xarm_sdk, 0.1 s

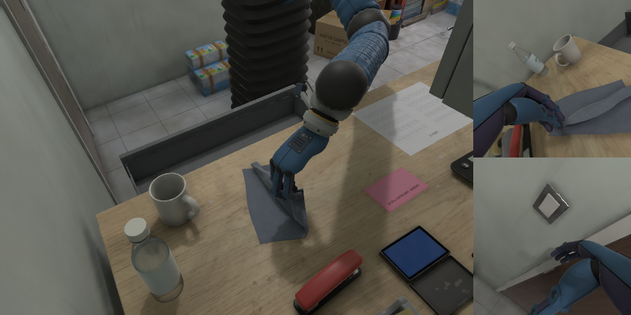R 844 87 516, 0 0 -100, 100 0 0, 116, tips 15 -27 139, 23 111 142, 6 111 142, -11 112 137. L 573 993 229, -2 0 -100, -99 -12 2, 0, tips 12 -38 143, 23 -44 142, 5 -50 141, -11 -42 137. Camera 849 1355 777, -29 -65 -71, -87 48 -9
right.set_servo_cartesian([843.9, 87.1, 516.4, -179.9, 0.1, 90.0])
right.set_gripper_position(850)
right.move_thumb(15.0, -27.0, 138.7)
right.move_index(23.0, 110.7, 142.2)
right.move_middle(6.1, 111.0, 142.1)
right.move_ring(-10.5, 111.5, 137.5)
left.set_servo_cartesian([573.5, 992.9, 229.2, 178.8, -0.1, -83.2])
left.set_gripper_position(0)
left.move_thumb(11.6, -37.9, 143.4)
left.move_index(23.0, -44.1, 142.3)
left.move_middle(5.2, -50.0, 141.4)
left.move_ring(-10.7, -41.7, 137.4)

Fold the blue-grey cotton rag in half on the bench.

right.set_servo_cartesian([844.1, 87.5, 516.2, -179.9, 0.1, 90.0])
left.set_servo_cartesian([595.6, 996.7, 224.4, 179.5, -0.1, -89.1])
left.set_gripper_position(3)
left.move_thumb(18.4, -80.0, 132.1)
left.move_index(16.8, -22.3, 129.9)
left.move_middle(5.1, -36.9, 135.8)
left.move_ring(-10.7, -42.3, 137.4)
